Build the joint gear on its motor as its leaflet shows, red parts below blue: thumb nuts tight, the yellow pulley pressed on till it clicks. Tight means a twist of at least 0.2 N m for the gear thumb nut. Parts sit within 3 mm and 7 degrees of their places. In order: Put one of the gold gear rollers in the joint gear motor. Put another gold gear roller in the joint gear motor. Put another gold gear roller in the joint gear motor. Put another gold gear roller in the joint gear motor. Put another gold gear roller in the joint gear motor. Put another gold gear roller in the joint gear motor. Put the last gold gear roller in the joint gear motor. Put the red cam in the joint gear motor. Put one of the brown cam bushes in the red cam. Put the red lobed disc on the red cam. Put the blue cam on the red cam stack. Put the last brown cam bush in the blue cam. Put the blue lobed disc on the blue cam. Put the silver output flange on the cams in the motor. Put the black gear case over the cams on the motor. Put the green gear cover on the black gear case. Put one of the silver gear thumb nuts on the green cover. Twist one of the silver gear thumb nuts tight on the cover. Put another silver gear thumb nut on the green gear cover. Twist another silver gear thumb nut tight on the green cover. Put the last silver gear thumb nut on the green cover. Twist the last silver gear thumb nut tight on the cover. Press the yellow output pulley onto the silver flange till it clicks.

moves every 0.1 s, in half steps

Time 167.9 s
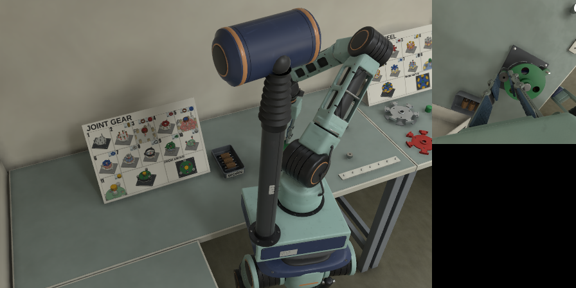C542 R565775565500600500589500454024e608649513

hold
R498498501500536500500
R500502500500574500500
R500504500500596500500
R500502500501608502500e463478501
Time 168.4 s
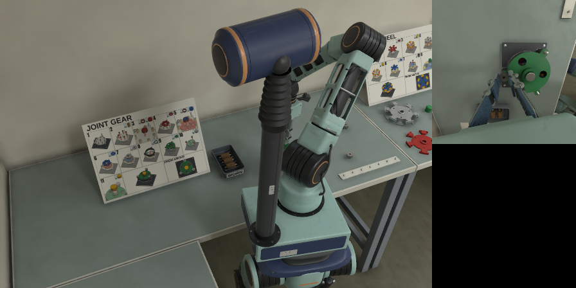C542 R564775565500600500551500414023e602645513

R500502500501614502500
R500502497500612500500
R500502497500614500500
R500500497500616500500
R499500496500616500500e459484499
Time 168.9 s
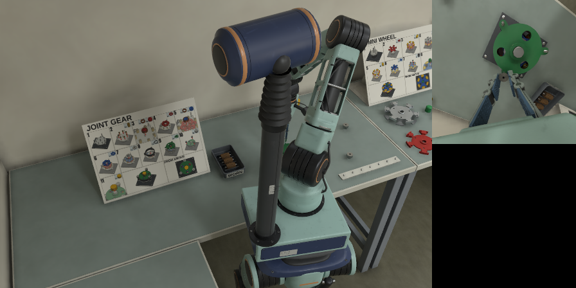C542 R564775566500600500449500414023e591639513

R501500494500614500500
R499500493498614501500
R499500493498614501500
R498500494498614501500
R497500492498614501500
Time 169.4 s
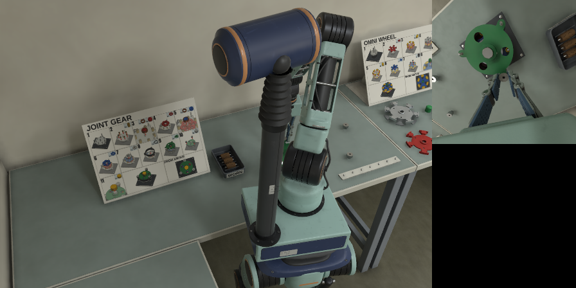C542 R565776566500600501400500504023e580636513

R497500492498614501500
R494500492498614501500e470496500
R494500492498612501500
R494500492500612503500
R492500493500614503500
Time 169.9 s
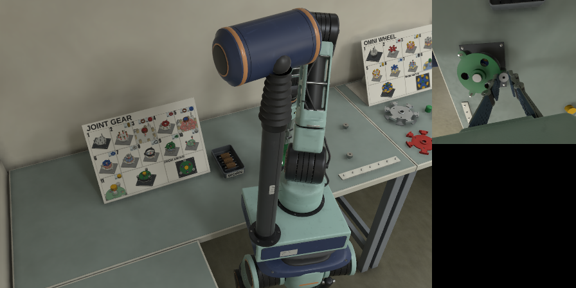C542 R566776566501600501456500590023e571635513

R492500493500616503500
R491500495500614503500
R491500495500612503500
R492500496500614503500
R490500497500612503500
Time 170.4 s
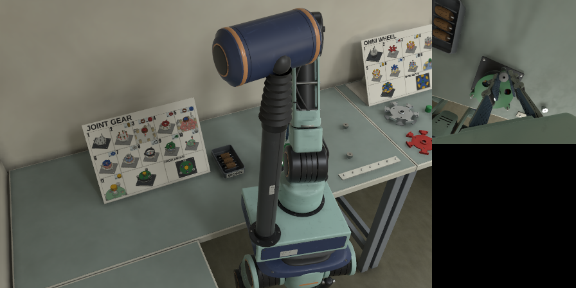C542 R566776565500600500558500581023e561634513

R490500497500602503500e474502500
R492500499500586503500e480502500
R492500499498548501500
R492500499500516500500
hold
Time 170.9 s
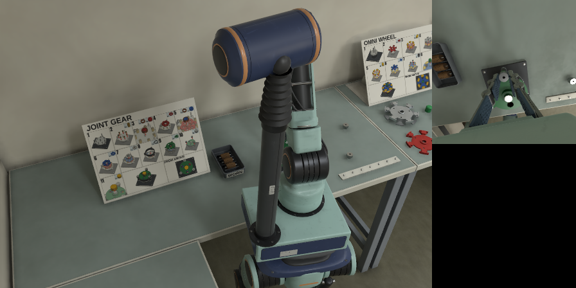C542 R565776565501600500591499541023e556635513

hold
R493500501498498501514
R493500501498498501510
R494500499
hold
